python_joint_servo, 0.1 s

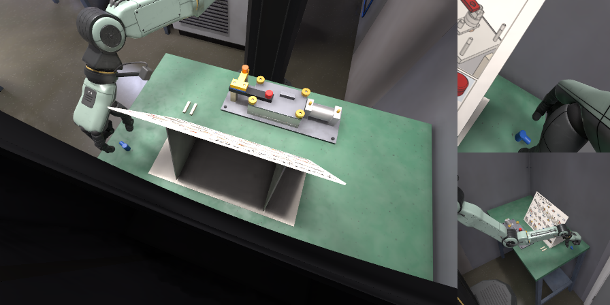R joints 24 33 66 10 -61 -16, 753 -247 882, 3 -1 -100, 98 -18 3, 35, tips 19 20 149, 19 94 150, 8 53 90, -13 48 80. Torso joints 704. Base. Camera 914 135 1405, -37 -14 -92, -33 94 -1
arm.servo_j([0.421, 0.568, 1.147, 0.173, -1.059, -0.279])
arm.gripper.move(0.035)
arm.move_thumb(0.019, 0.020, 0.149)
arm.move_index(0.019, 0.094, 0.150)
arm.move_middle(0.008, 0.053, 0.090)
arm.move_ring(-0.013, 0.048, 0.080)
torso.move(0.704)
base.move(0.000, 0.000, 0.000)

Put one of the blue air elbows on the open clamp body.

arm.servo_j([0.419, 0.571, 1.129, 0.174, -1.037, -0.276])
arm.gripper.move(0.022)
arm.move_thumb(0.019, 0.029, 0.149)
arm.move_index(0.020, 0.083, 0.150)
